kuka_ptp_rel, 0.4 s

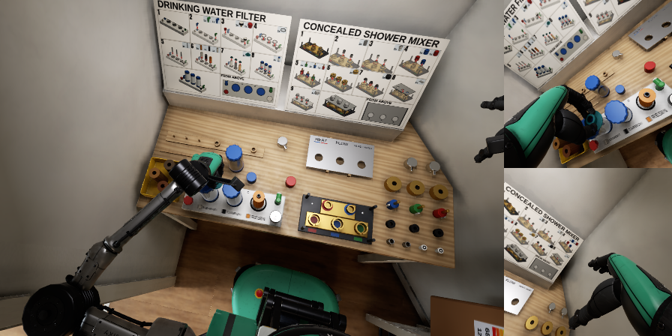R joints -30 138 48 94 94 -54 48, 585 -208 466, 21 0 -98, 98 0 21, 96, tips 15 -12 123, 21 106 124, 4 106 125, -13 107 122, -28 104 102. L joints 75 93 -71 124 77 -71 38, 398 360 231, -21 -2 -98, -97 -7 21, 15, tips 15 -31 124, 24 -61 125, 6 -62 124, -10 -43 57, -22 -42 52. Torso joints 328. Base. Camera 204 191 1023, 30 9 -95, 25 -97 -1

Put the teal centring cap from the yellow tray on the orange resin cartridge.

R: PTP_REL {A1 0.09, A2 -0.02, A3 0.03, A4 0.01, A5 0.04, A6 -0.07, A7 -0.04}
L: PTP_REL {A1 4.31, A2 -16.58, A3 -4.18, A4 -2.06, A5 -2.88, A6 -9.81, A7 12.24}
L: GRIP(0.4)
